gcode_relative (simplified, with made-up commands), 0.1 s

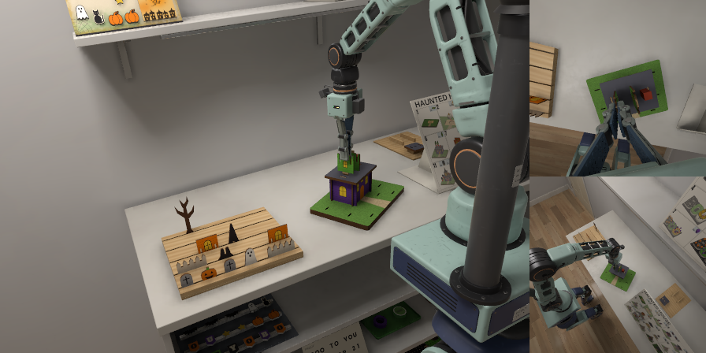R 484 3 175, 0 0 -100, 45 -89 0, 3. Base. Camera -417 626 650, 83 -33 -44, -41 -90 -10

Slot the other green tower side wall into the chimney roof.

G91 G1 X1.0 Y0.1 Z-2.5 A0.0 B0.0 C0.0 S0.0
